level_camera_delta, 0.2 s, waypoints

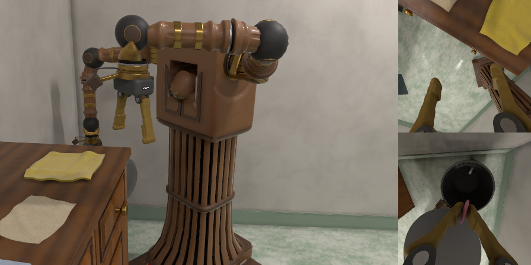R -476 681 1462, 1 100 1, 30 -1 95, 5. L -135 237 696, -1 100 -1, -72 0 70, 100. Camera 1220, 2 32 95, 100 -5 0

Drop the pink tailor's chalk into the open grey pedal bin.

R503596521499498500499 L500500499500500500500
